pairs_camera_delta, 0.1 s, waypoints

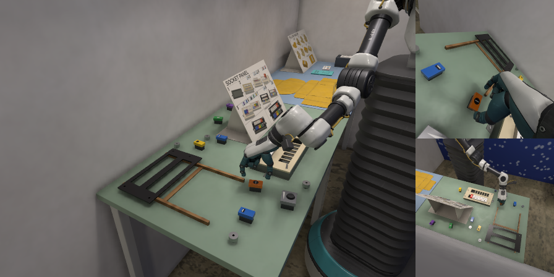R 156 117 879, 5 87 49, -97 -9 25, 41, tips 15 8 125, 15 85 126, 7 44 74, -10 40 66, -22 39 60. Base. Camera 599, -4 -87 -48

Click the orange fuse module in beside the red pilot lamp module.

position x=+3 y=+20 z=+9 grip=-1 thumb thumb_x=+0 thumb_y=+0 thumb_z=+0 index index_x=+0 index_y=+0 index_z=+0 middle middle_x=+0 middle_y=+0 middle_z=+0 ring ring_x=+0 ring_y=+0 ring_z=-1 little little_x=+0 little_y=+0 little_z=+0 | base forward=+0 left=+0 turn_left=-0.1
